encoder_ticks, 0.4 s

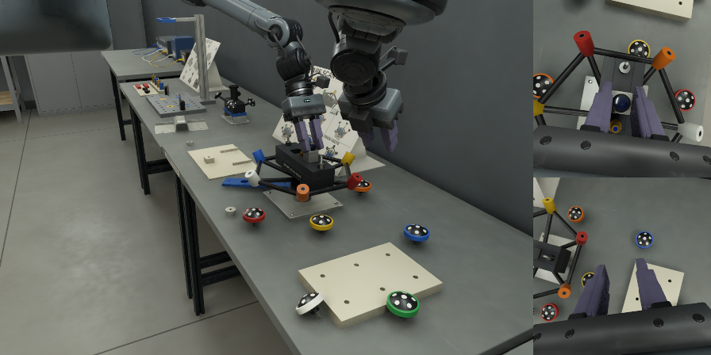R joints 79 56 -95 116 -46 -28 -70, 530 -185 266, 51 26 -82, 45 -89 0, 36. L joints 79 31 -106 86 -42 10 -123, 518 48 175, 1 -52 -86, -100 -3 1, 27. Torso joints 559. Base. Camera 53 -768 531, 35 83 -43, 92 -39 0
2942,2686,968,3363,1522,1730,1254,36,2949,2395,838,3021,1574,2160,653,27,559,0,0,2048

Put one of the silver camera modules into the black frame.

2942,2686,968,3363,1522,1730,1254,36,2942,2390,835,3011,1580,2159,649,0,559,0,0,2048
